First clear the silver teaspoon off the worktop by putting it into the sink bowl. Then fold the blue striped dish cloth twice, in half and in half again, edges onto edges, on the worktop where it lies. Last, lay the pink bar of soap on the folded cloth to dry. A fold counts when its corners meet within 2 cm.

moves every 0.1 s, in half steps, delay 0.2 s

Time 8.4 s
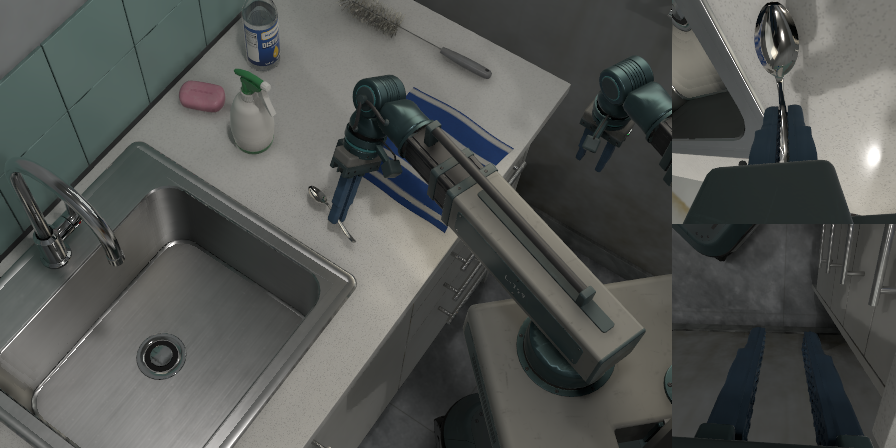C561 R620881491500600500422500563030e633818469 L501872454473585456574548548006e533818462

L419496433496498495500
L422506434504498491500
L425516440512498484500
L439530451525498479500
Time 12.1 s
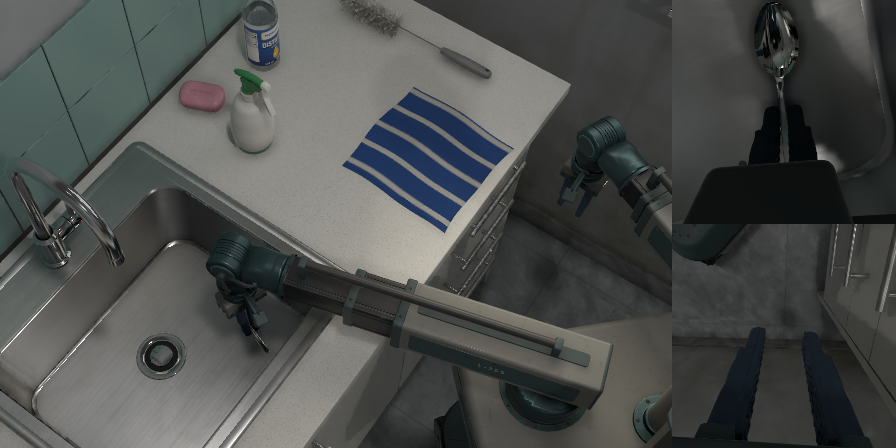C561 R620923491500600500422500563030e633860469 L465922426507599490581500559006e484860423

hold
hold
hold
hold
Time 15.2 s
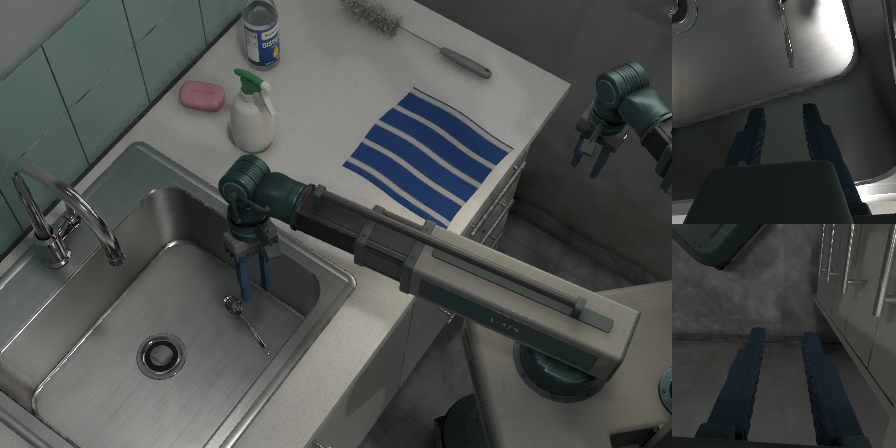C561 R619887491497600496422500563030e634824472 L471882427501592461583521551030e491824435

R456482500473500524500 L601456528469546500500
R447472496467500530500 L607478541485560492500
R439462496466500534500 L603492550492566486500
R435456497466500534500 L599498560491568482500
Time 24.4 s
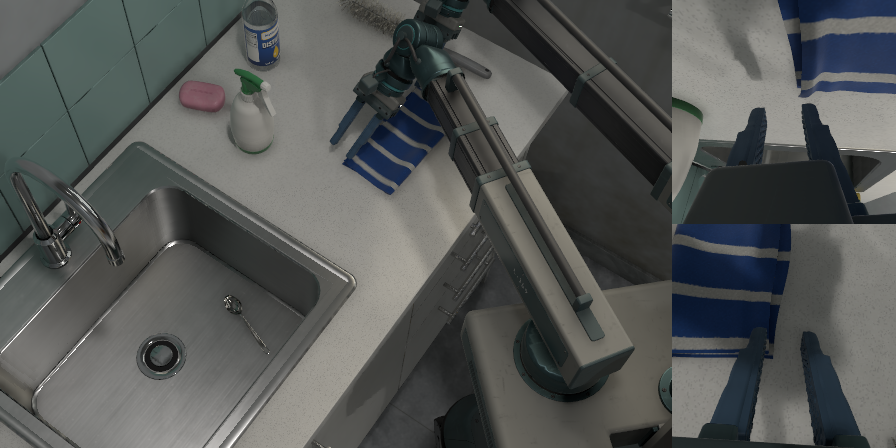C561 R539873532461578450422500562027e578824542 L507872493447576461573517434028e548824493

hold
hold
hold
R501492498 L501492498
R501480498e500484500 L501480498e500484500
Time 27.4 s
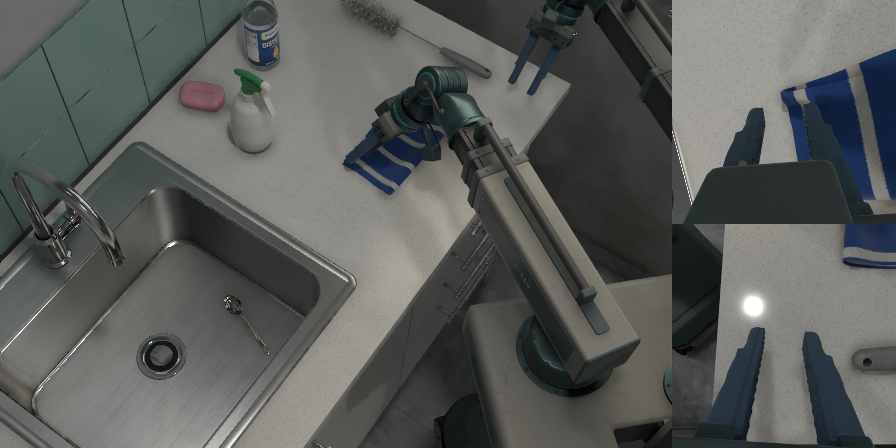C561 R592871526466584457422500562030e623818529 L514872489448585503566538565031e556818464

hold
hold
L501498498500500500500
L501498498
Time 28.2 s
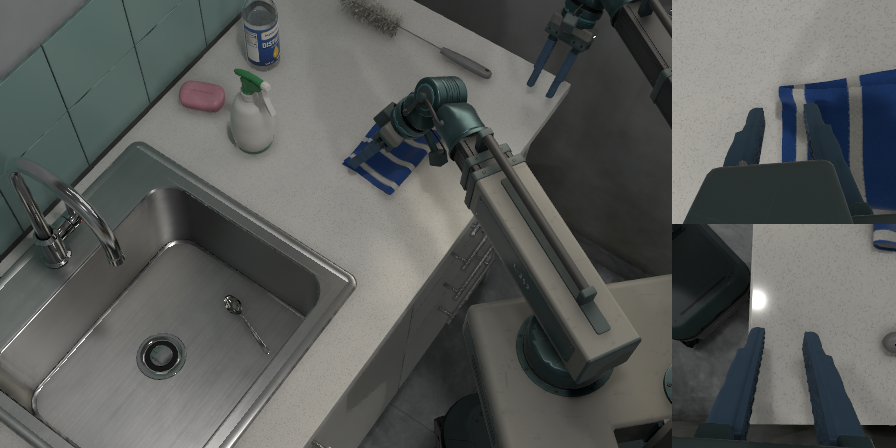C561 R599872525467585459422500562030e628818527 L514873489451587509557525578031e556818460

L502522499502502468500
L503518497502502468500
L502514499502502470500
L502508499501500475500
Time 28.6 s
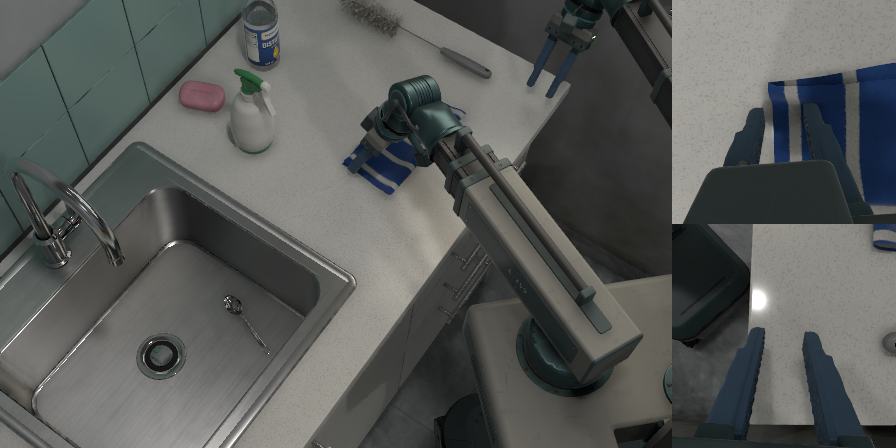C561 R599872525467585459422500562030e628818527 L515878489470595510562511577031e546818460

L502504499502500483491
L504500501502500491500
L507498502501500498484
L505498505500500500500
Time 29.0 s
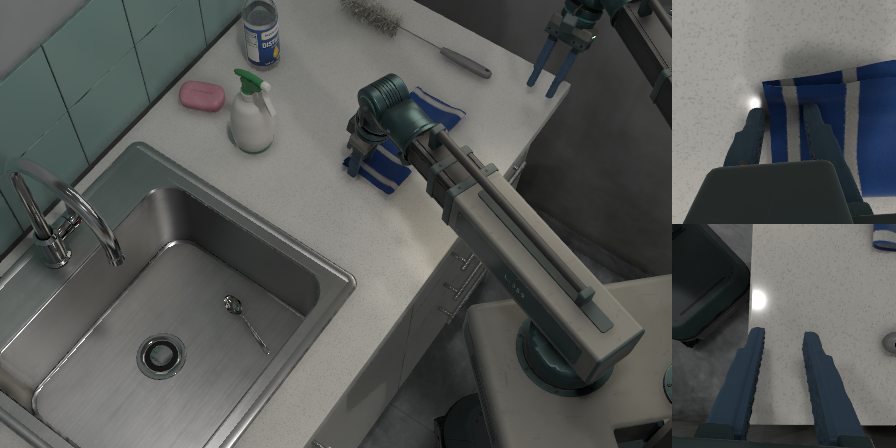C561 R599872525467585459422500562030e628818527 L515880489488599511564499577031e536818461

L505498505500500500476
L505498505
L505498505
hold
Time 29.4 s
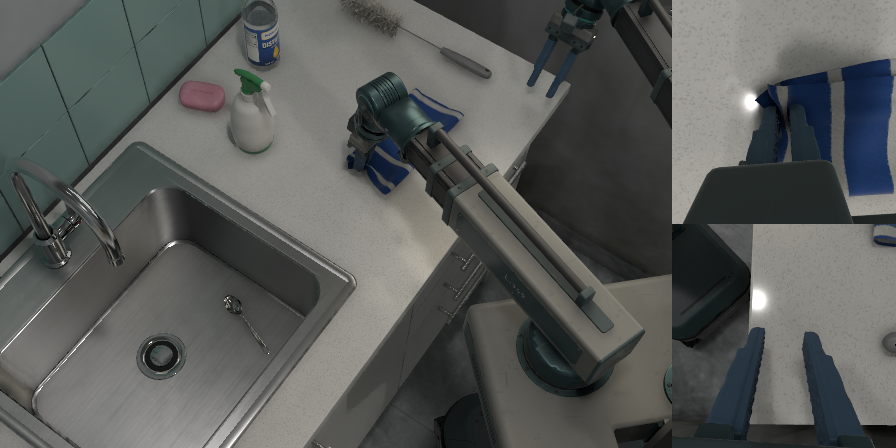C561 R599872525467585459422500562030e628818527 L516880490490599512564497577005e536818462

hold
hold
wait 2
L500494500511500503500
L502490499521500502500
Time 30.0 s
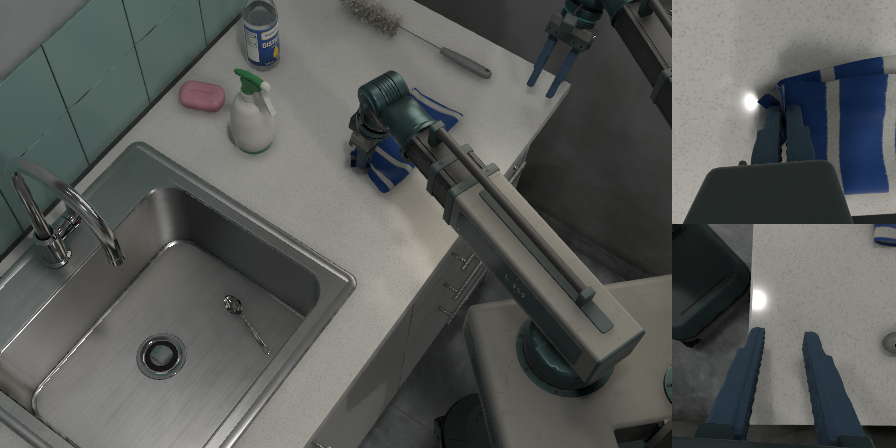C561 R599872525467585459422500562030e628818527 L517880491490599512564497577003e537818462

L504488499526502489500
L502488501524504475500
L504486505519506464500
L506482507515506456500
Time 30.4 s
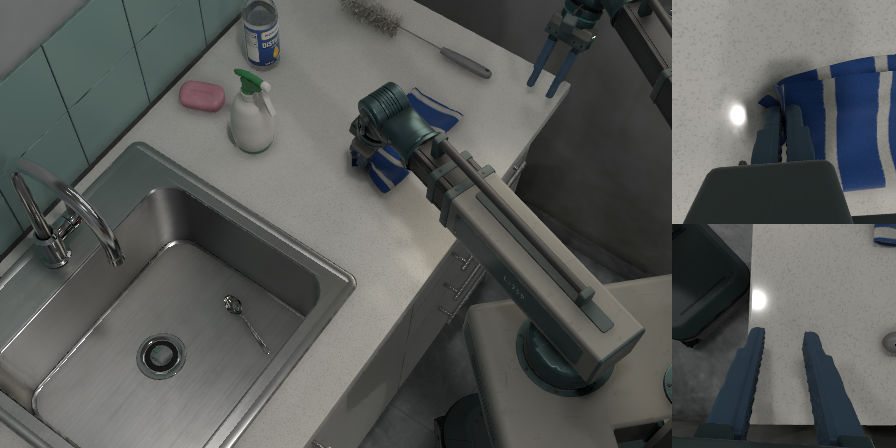C561 R599872525467585459422500562030e628818527 L517879491493597524564486576003e536818456

L508474508513506457500
L511468511515506463500
L517468516515504473500
L517472518516502483500
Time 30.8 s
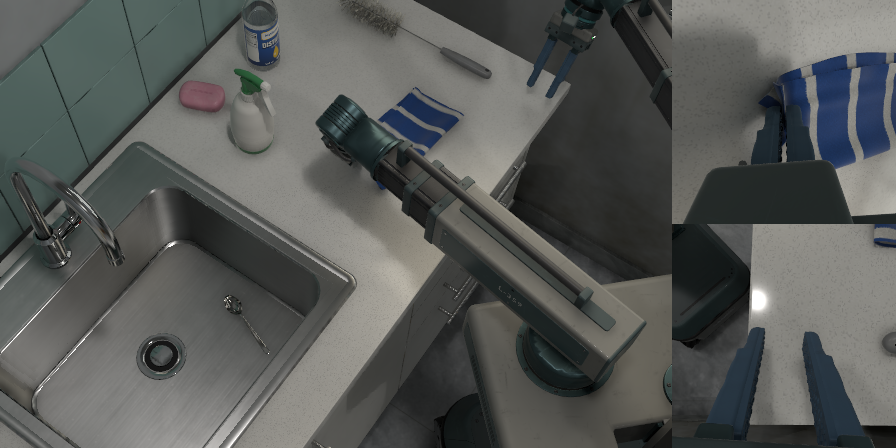C561 R599872525467585459422500562030e628818527 L518876493522591535559459570003e522818453

L513482511510500491500
hold
hold
L501496498
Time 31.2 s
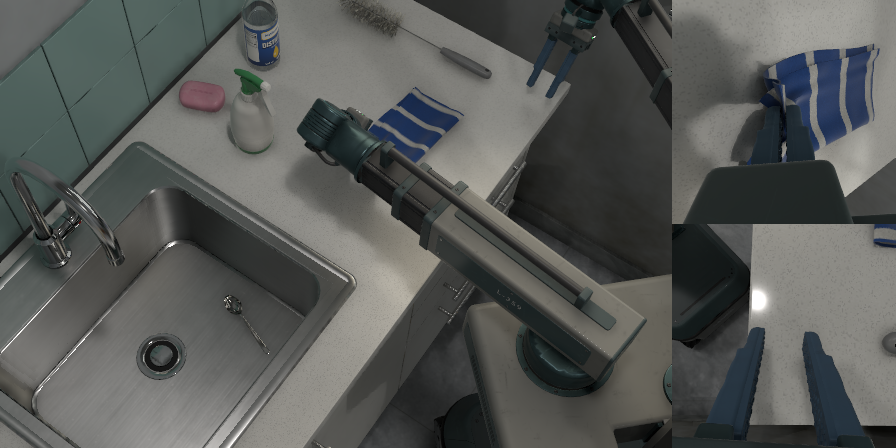C561 R599872525467585459422500562030e628818527 L521871496535583543553444564003e517818452

L502494499502500499500
L511482509511500493500
L523470525517500487500
L536470542515500488500
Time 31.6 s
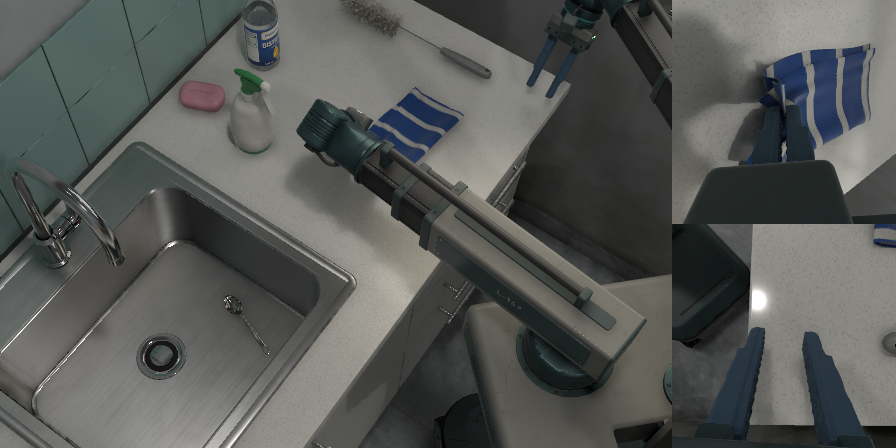C561 R599872525467585459422500562030e628818527 L521870497536582544552443563003e517818452

L549480557511500493500
L554496562502500499500
L552512560493500506500
L546524554485500512500
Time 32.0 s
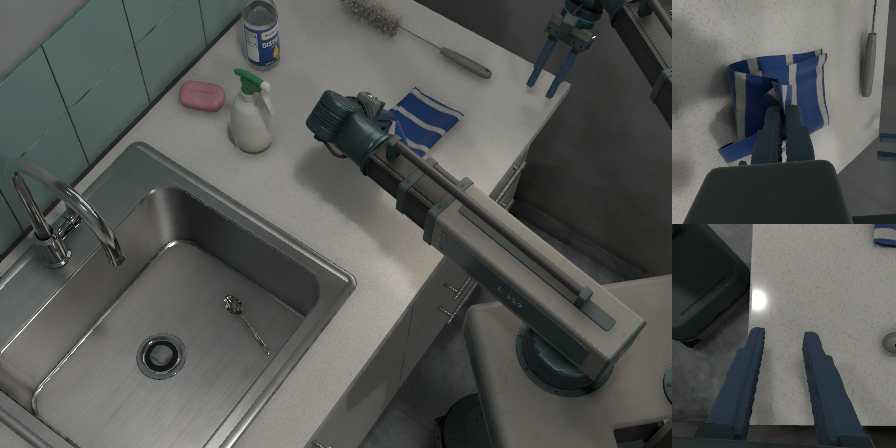C561 R599872525467585459422500562030e628818527 L530866507542575551548434558003e520818455

L539530545481500515500
L527528532481500515500
L517522518483500515500
L508512506490500509500
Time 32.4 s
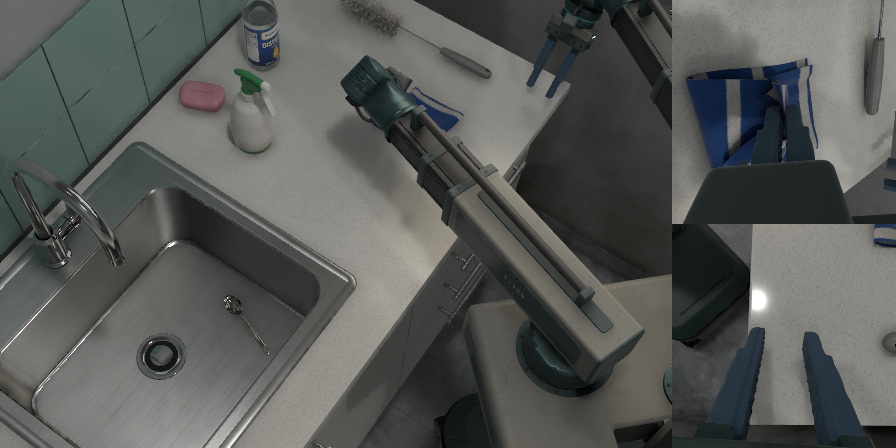C561 R599872525467585459422500562030e628818527 L539872518534584541554446565003e530818470

hold
L501498498
hold
L502496501
L511494509502500499500
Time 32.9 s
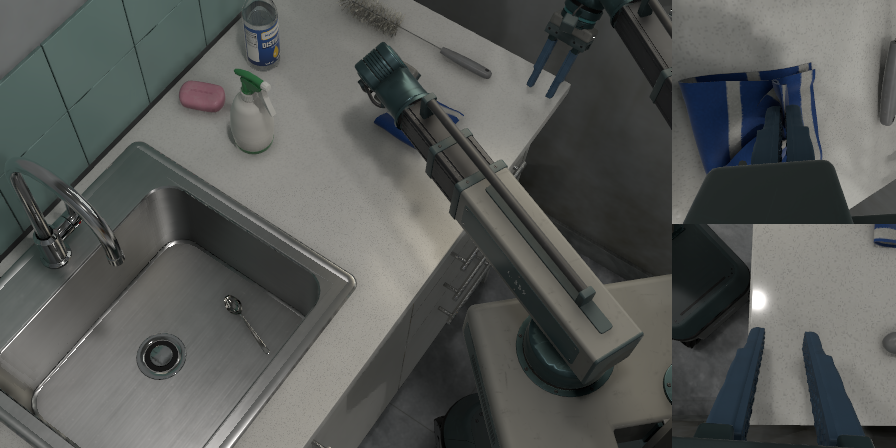C561 R599872525467585459422500562030e628818527 L540874520529589536557454568003e535818476

L519492517503500497525
L516492512
L505496505
L502496499
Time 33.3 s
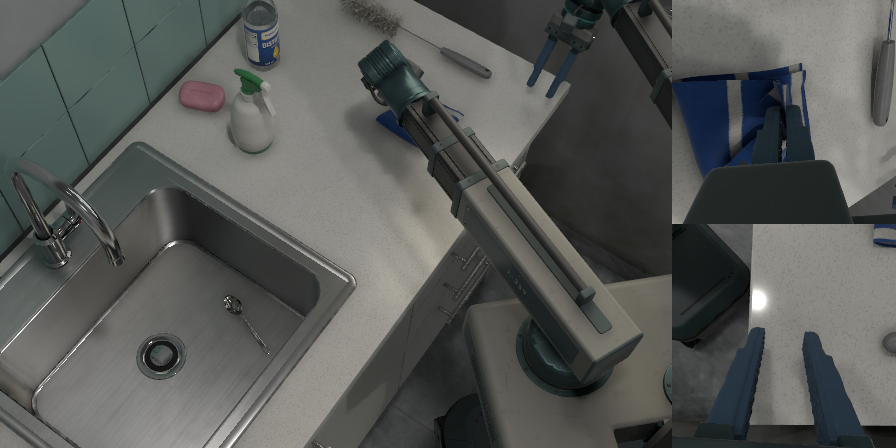C561 R599872525467585459422500562030e628818527 L543874522530588537556452568003e536818477

hold
hold
hold
L505496503
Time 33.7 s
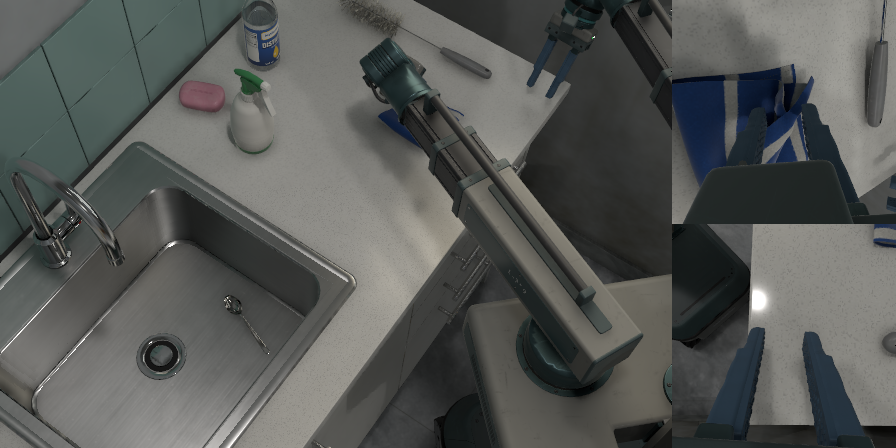C561 R599872525467585459422500562030e628818527 L543874523531588537556452567028e536818478

L508496508
L517496518
L524498527
L523500525497500503500
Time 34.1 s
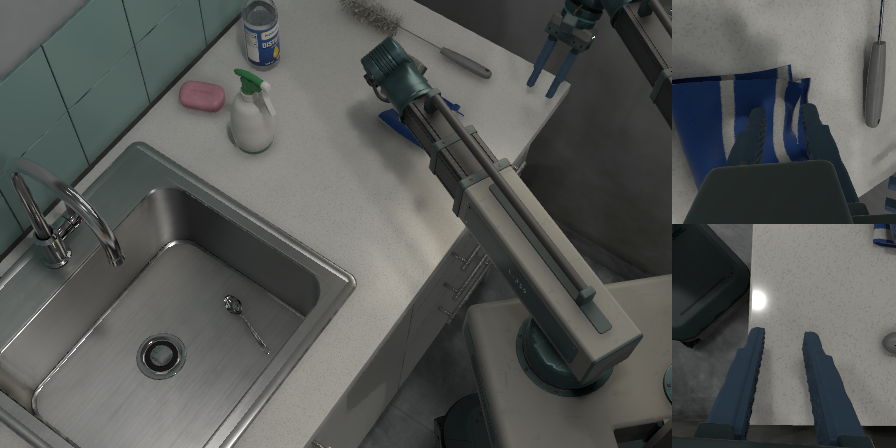C561 R599872525467585459422500562030e628818527 L544874524531588537556452567028e537818478

L518504520495500505500
L512508513492500508500
L509510510488500510500
L507510504490500509500
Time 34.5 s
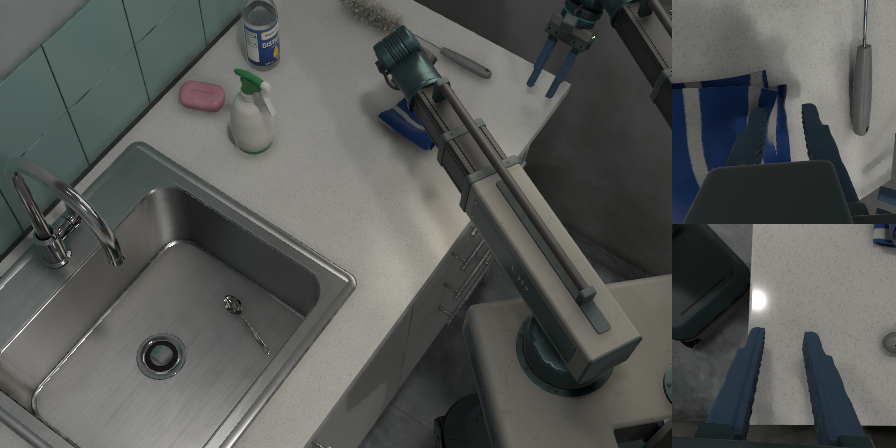C561 R599872525467585459422500562030e628818527 L548874529529589535557454568028e541818484

L504506501491500507500
L501502498495500504500
L499496498500500500500
L501484498512500490500
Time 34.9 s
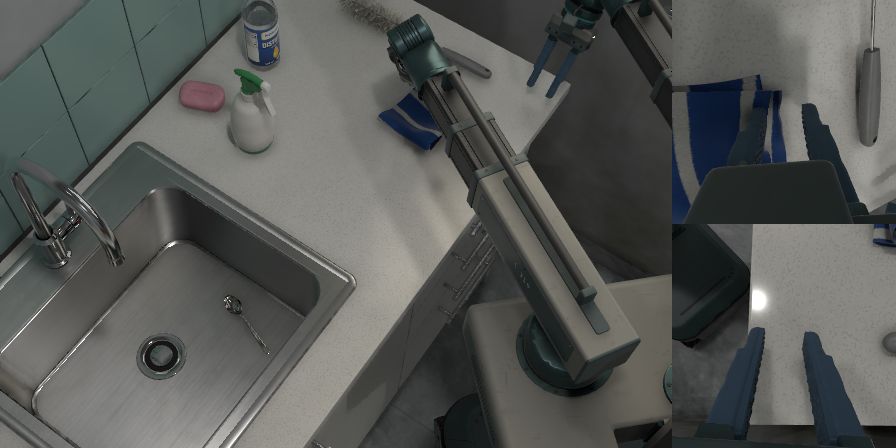C561 R599872525467585459422500562030e628818527 L550877531523593528559463572028e545818490

L501468498524500481500
L499460496527500478500
L499460496526500480500
L499474498515500488500
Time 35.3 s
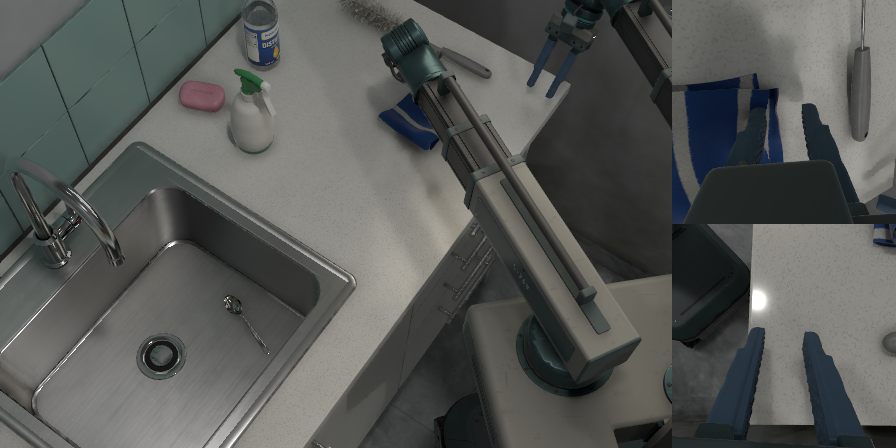C561 R599872525467585459422500562030e628818527 L550874531529589536557454568028e542818485

L499488498505500496500
hold
hold
hold
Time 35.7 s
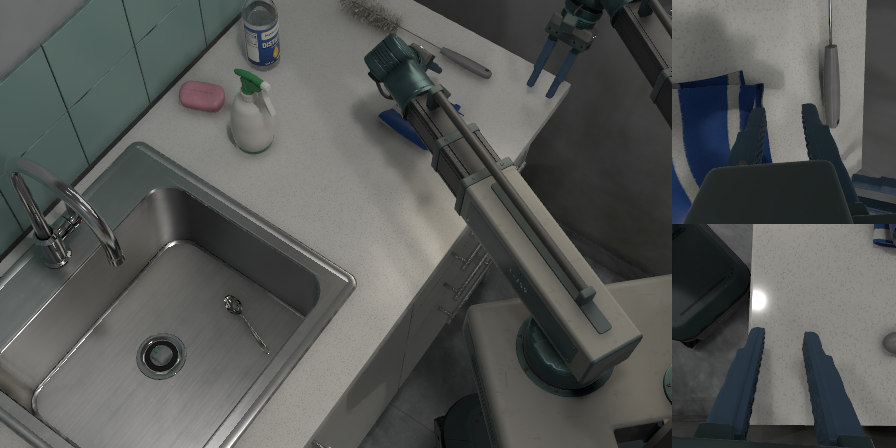C561 R599872525467585459422500562030e628818527 L549869531538581546552441562028e538818480

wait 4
L506496476500500500491
L510498454500500500481
L515500442499500502500
L519504441495500504472
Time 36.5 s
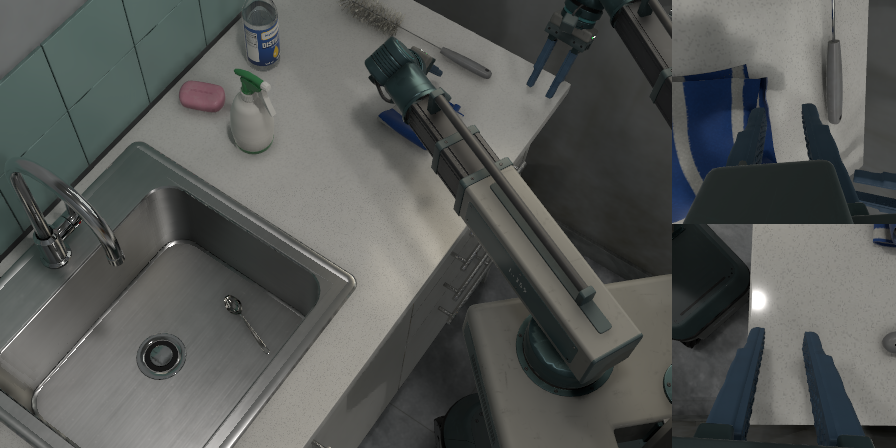C561 R599872525467585459422500562030e628818527 L550869527538581546551441562028e538818478

L525514447489500507500
L533522460485500512500
L539528483478500518500
L540530501475500521500
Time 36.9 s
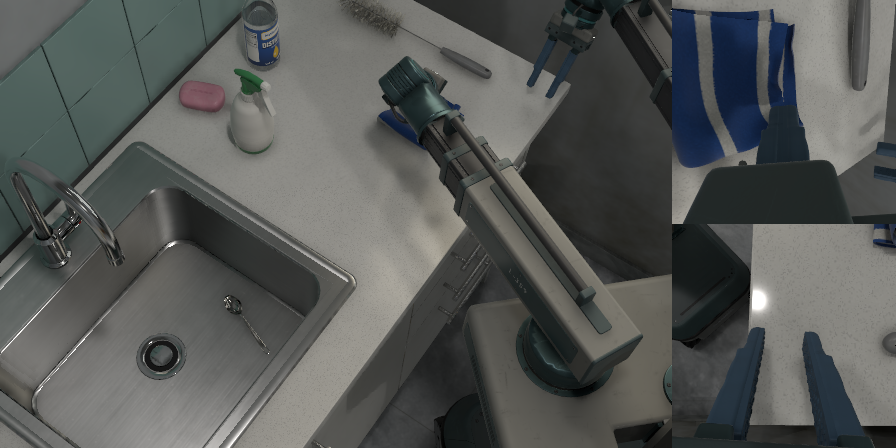C561 R599872525467585459422500562030e628818527 L554872516534585541554447565000e544818468

L533524514476500519500
L521516515481500514500
L508506508
hold
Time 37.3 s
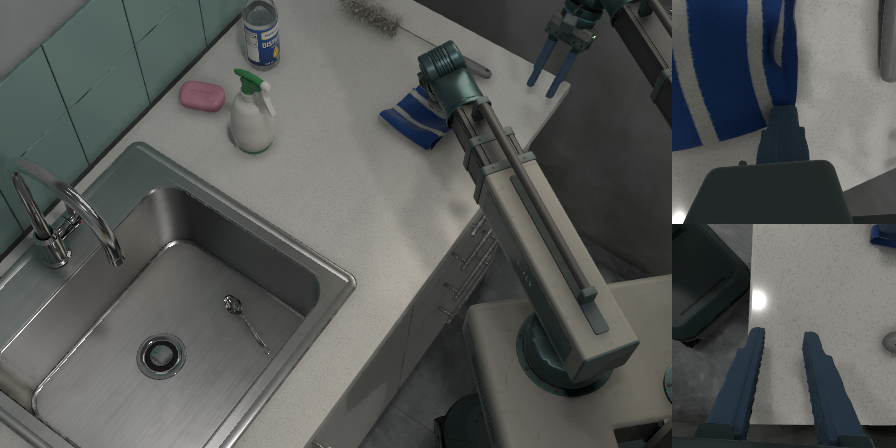C561 R599872525467585459422500562030e628818527 L562878517521594526560467573000e556818475

L501498498500500500500
hold
L502496499
R501486498e499490502 L501486498e502490499
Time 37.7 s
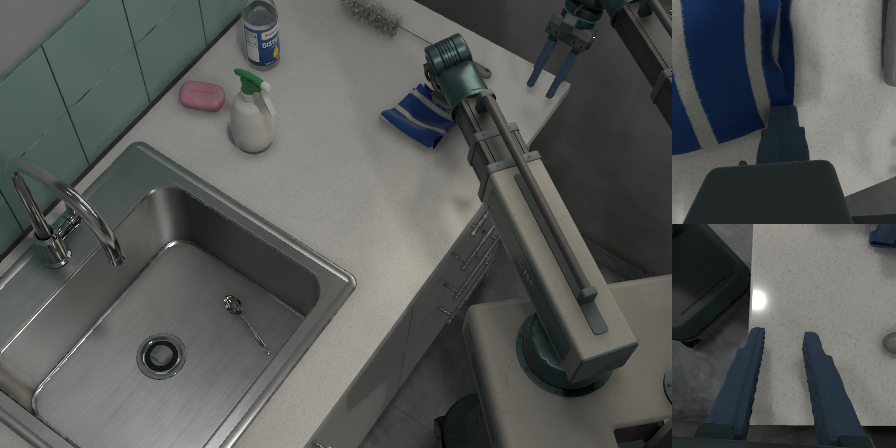C561 R599872525467585459422500562030e628818527 L562878517519595523561470574000e558818479

R501470498e498472501 L501470498e502472499
R501456498e501460502 L501456498e500460500
R501450498e499456504 L501450498e500456500
R499454498e499458502 L499454498e500458500
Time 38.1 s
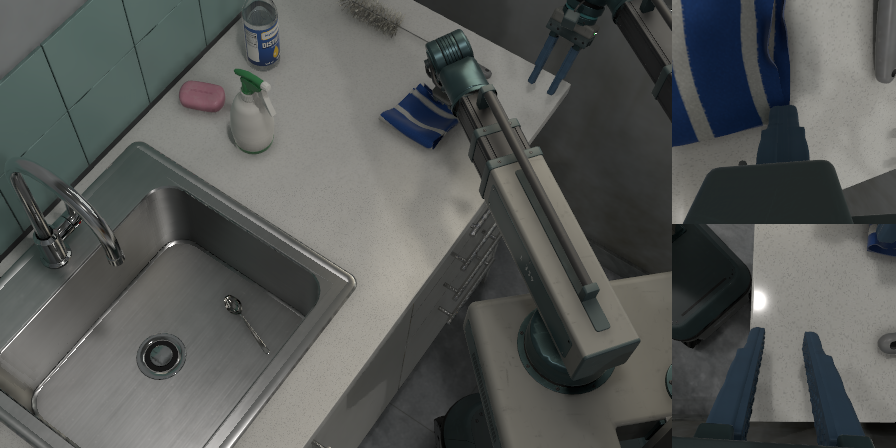C561 R599868525467585459422500562030e628816527 L562875517519595523561470574000e558816479

R500468500e499470502 L499468498e501470502
hold
R501496498 L502496499
L502498499
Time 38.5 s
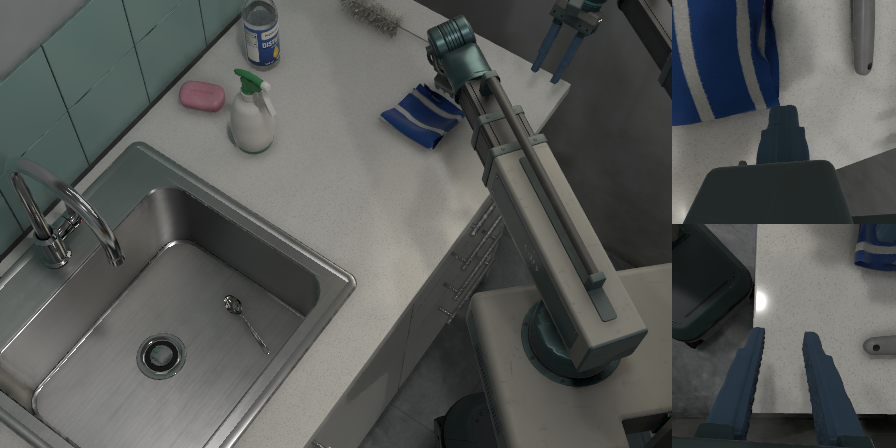C561 R599860525467585459422500562030e628807527 L562867517519595523561470574000e558807479

hold
hold
L481504514485502498514
L457506533469504494539
L434504554454506490500
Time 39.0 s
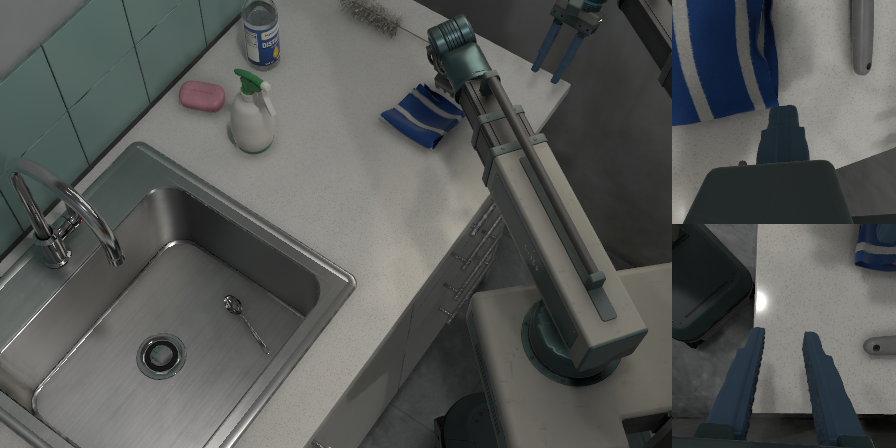C561 R599860525467585459422500562030e628807527 L562867517519595523561470574000e558807479

L423492559445508488540
L433484552452506490540
L455482533467504493540
L478486512482502497530
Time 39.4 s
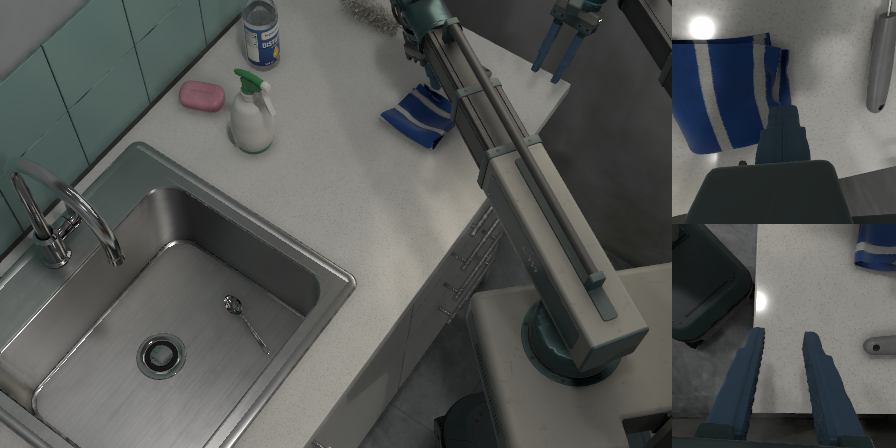C561 R599860525467585459422500562030e628807527 L550868528526596492563490577006e542807509

R501496498
hold
hold
L502498499
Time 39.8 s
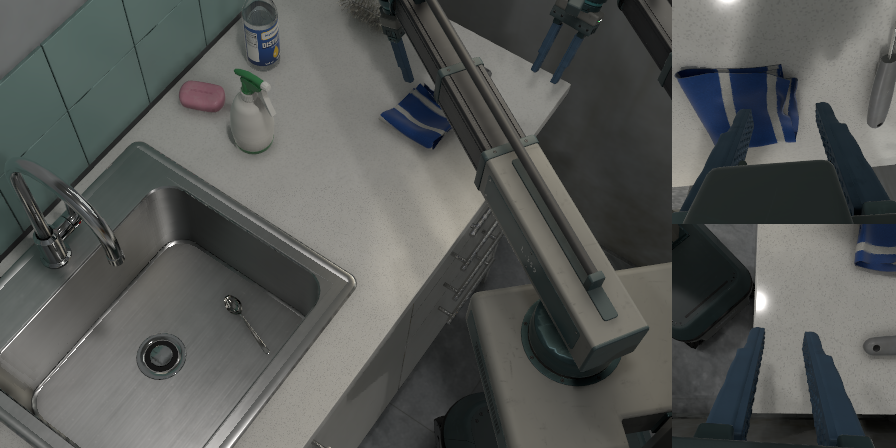C561 R599860525467585459422500562030e628807527 L543865533529593476564500577050e534807524

R501508498e499512502 L502508499e501512502
R501524498e499528502 L502524499e501528502
R502538499e499540502 L502538499e500540500
R502540499e499544502 L499540498e498544501
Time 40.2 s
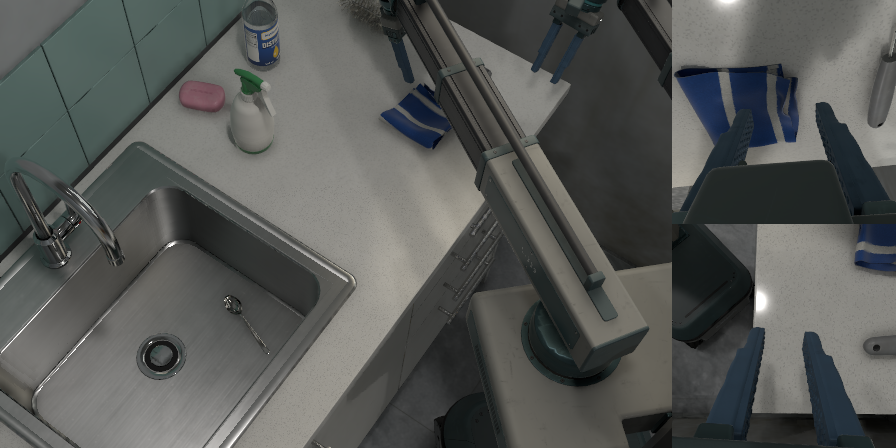C561 R599861525467585459422500562030e628808527 L543866532528593476564500577050e534808523

R501532498e499536502 L499532498e498536501
R501516498e499520502 L501516498e500520500
hold
hold
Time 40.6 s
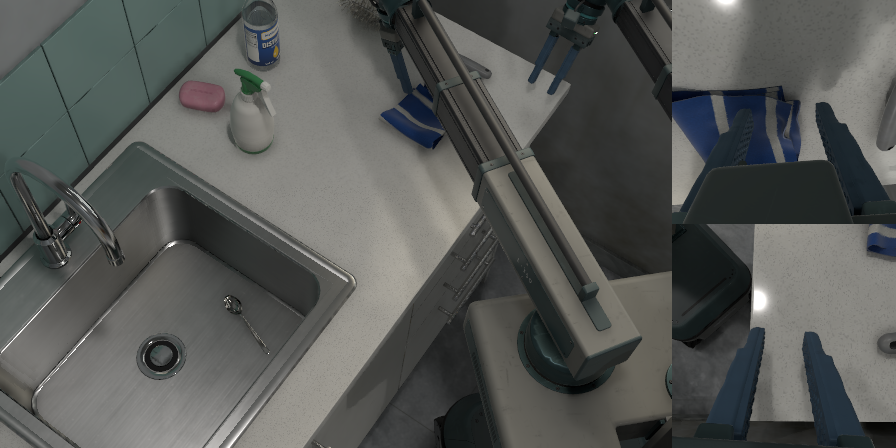C561 R599870525467585459422500562030e628816527 L543875533528593476564500577050e534816524

hold
hold
L514498490501500502487
L526500480502500506482
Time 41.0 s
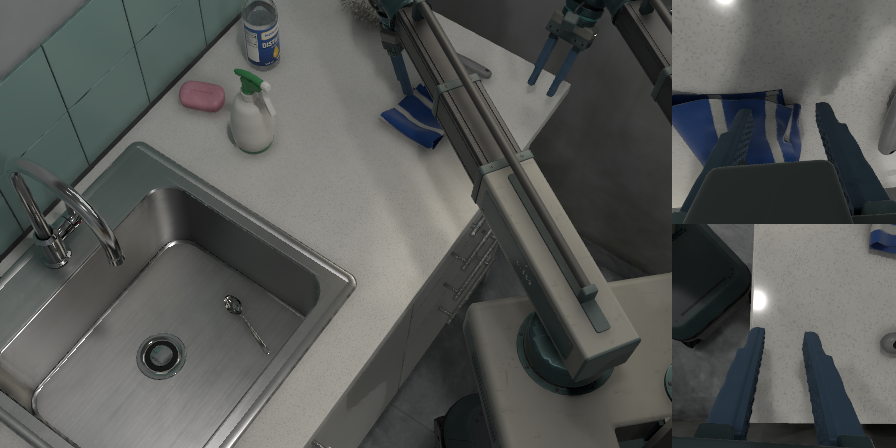C561 R599870525467585459422500562030e628817527 L544876532528593476564500577050e535817523

L526506480504502513500
L519510486506502521500
L512510492508502521500
L505506495509502516490
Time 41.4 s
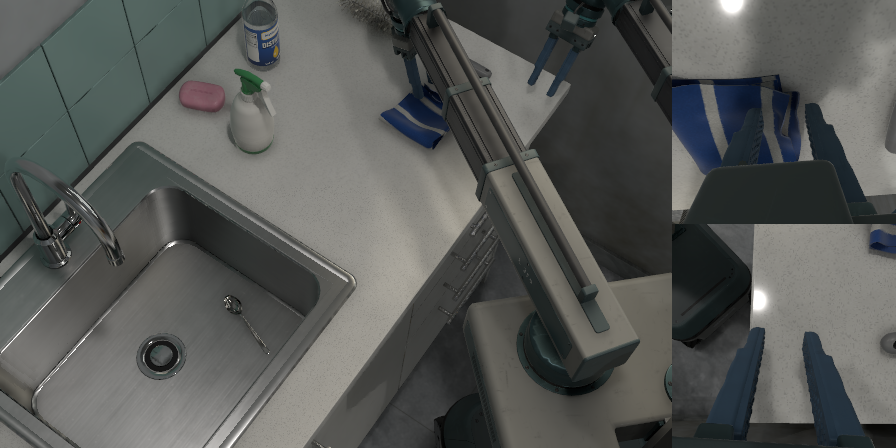C561 R599870525467585459422500562030e628817527 L548877529522595478564503576032e541817520

L499502496507500509500
L499498496503500503490
L498498494
L496496493500500500494
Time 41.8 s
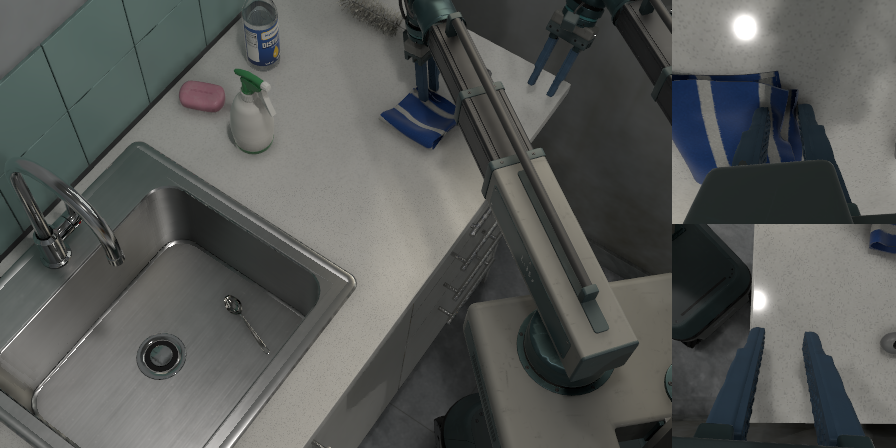C561 R599870525467585459422500562030e628817527 L548879528512598482564506576016e548817515

L496496493500500500494
L496496495500500500495
L499496496
L499496496
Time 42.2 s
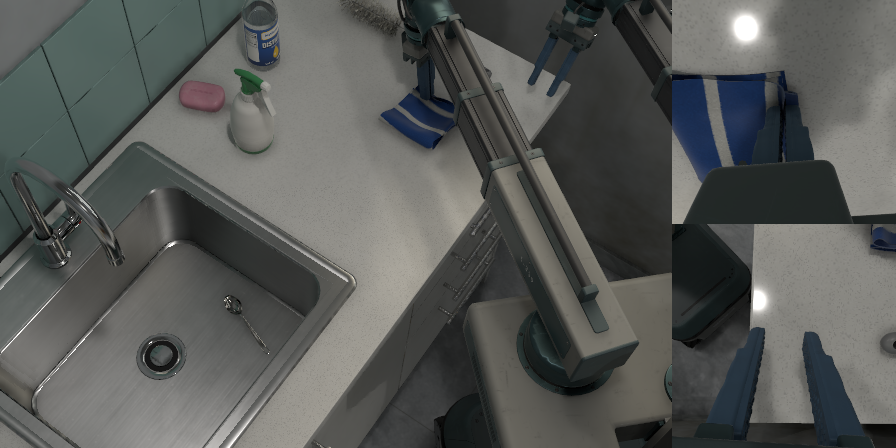C561 R599870525467585459422500562030e628817527 L548879528512598482565506576002e548817514

hold
hold
hold
L499490498485500500500
L497484497473500501500
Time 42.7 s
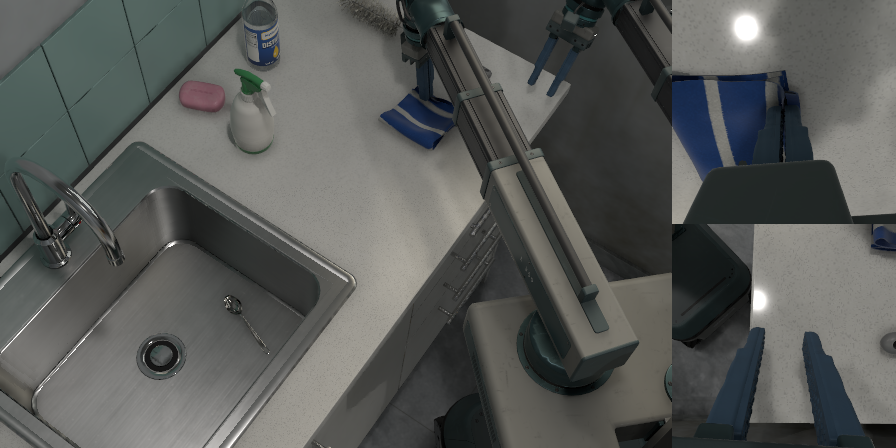C561 R599870525467585459422500562030e629817527 L547879527512598482564506576002e547817514

L493480496469502507500
L492476492468504513500
L490478492476504517500
L490484494486504516500
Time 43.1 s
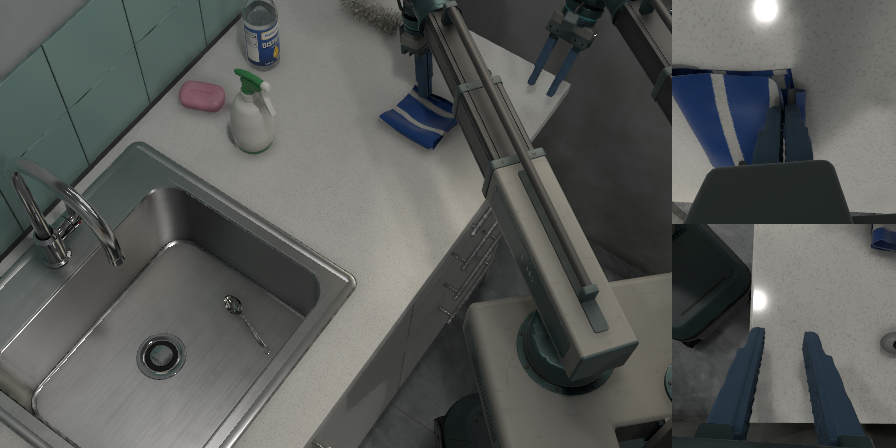C561 R599870525467585459422500562030e628817527 L546876527510594467565519574002e547817523

L493490496492502510500
hold
hold
hold
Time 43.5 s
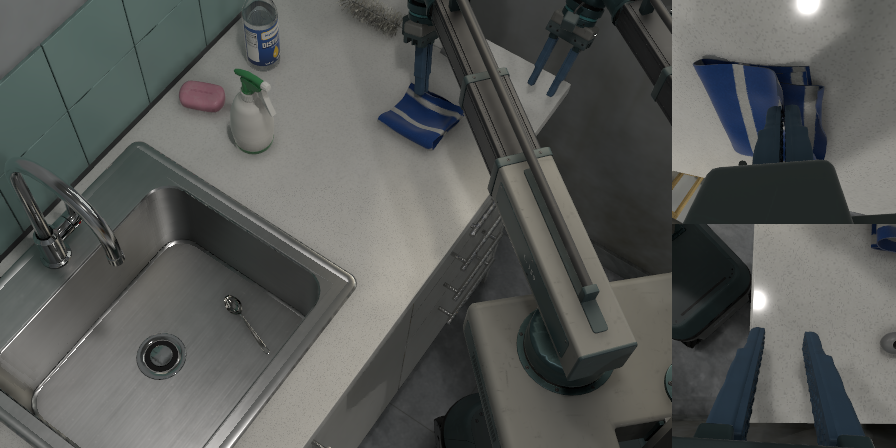C561 R599870525467585459422500562030e628817527 L544873526499590455563535569002e551817529

L508502500506498486500
L515506500515494473500
L513508501519494472500
L511504501519494478522
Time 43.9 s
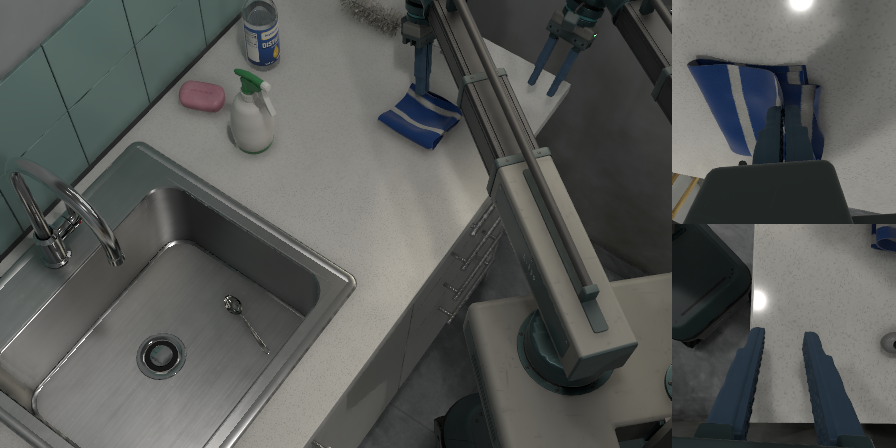C561 R599870525467585459422500562030e628817527 L545874526506591458565529571002e549817528

L506502500511496489500
hold
hold
hold
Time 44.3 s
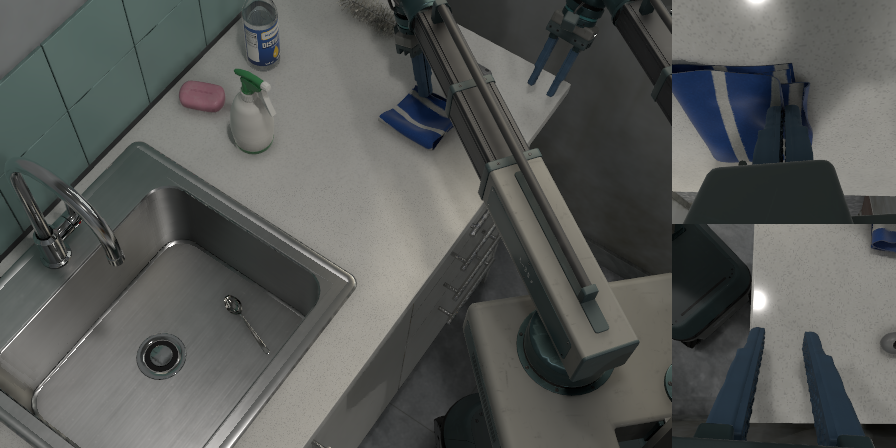C561 R599870525467585459422500562030e629817527 L547876527519593468565513575007e543817522

hold
L502498499
L508500508504500501500
L513502517507500504500
L513508517511502511503
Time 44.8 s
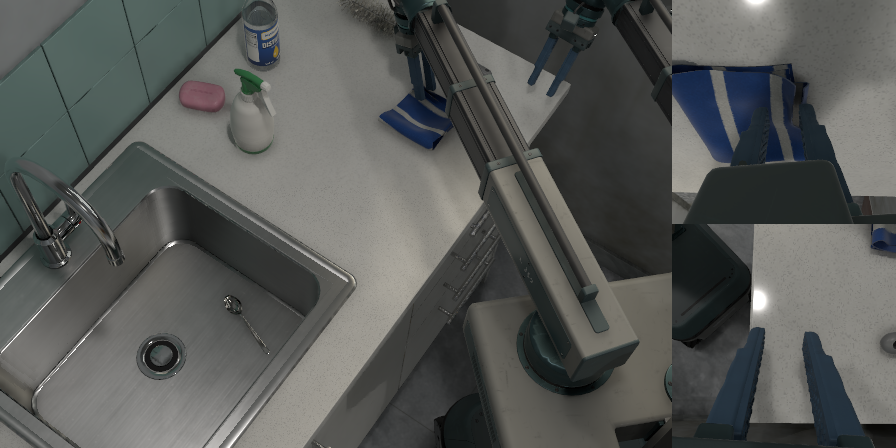C561 R599870525467585459422500562030e628817527 L547876527519593469565512575024e543817522

L510512512517502518500
L508512506521502523500
L503508503521502525500
L501504502518500522500
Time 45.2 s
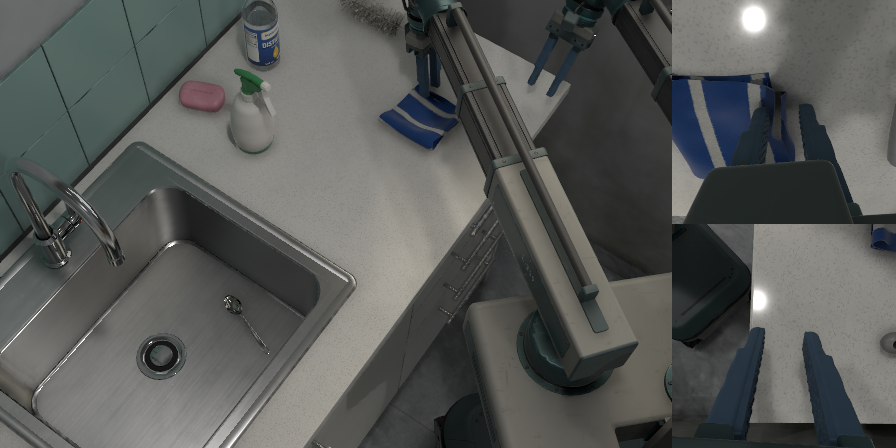C561 R599870525467585459422500562030e628817527 L549878530509597478564511576024e549817520

L500500500513500517487
L499498496507500511500
L498498494503500503473
L496498495
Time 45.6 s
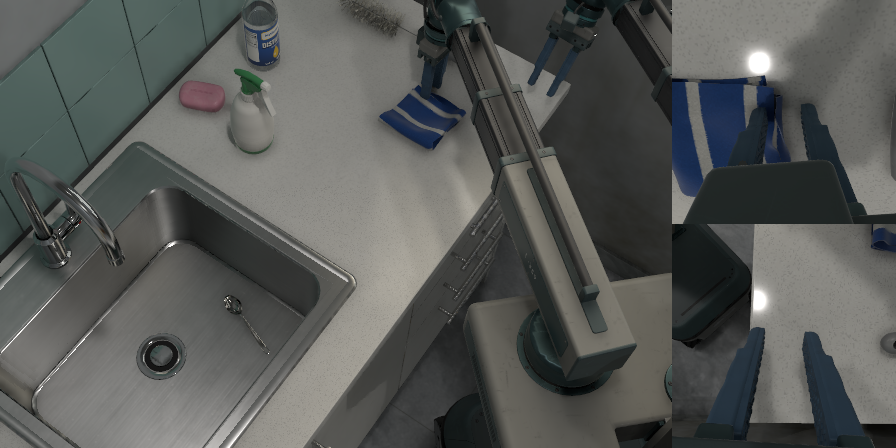C561 R599870525467585459422500562030e628817527 L550880531494599490563511577027e558817513

L496498495
hold
L499496496
hold
